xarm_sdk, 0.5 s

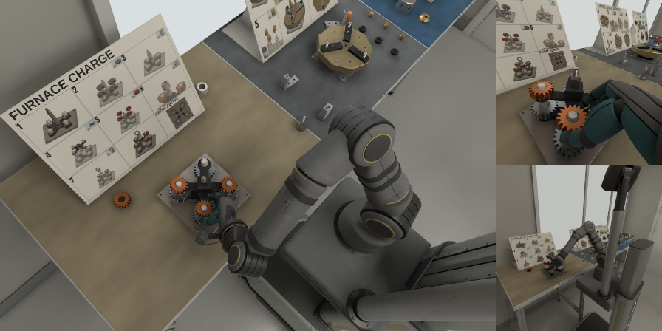R 375 262 86, 57 27 -78, 42 -91 -1, 25, tips 12 13 104, 12 64 105, 5 38 53. Base. Camera 192 429 912, 21 -36 -91, -73 -68 10
arm.set_servo_cartesian([374.8, 262.2, 86.1, -179.5, -38.9, 24.8])
arm.set_gripper_position(266)
arm.move_thumb(12.2, 13.1, 104.5)
arm.move_index(12.2, 64.2, 105.1)
arm.move_middle(5.4, 37.7, 52.8)
base.move(0.0, 0.0, 0.0)

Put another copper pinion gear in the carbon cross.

arm.set_servo_cartesian([375.0, 262.3, 83.7, -179.5, -38.9, 24.7])
arm.set_gripper_position(337)
arm.move_thumb(11.8, 7.9, 104.6)
arm.move_index(12.4, 68.8, 105.1)
arm.move_middle(5.4, 37.7, 52.7)
base.move(0.0, -0.3, 0.0)
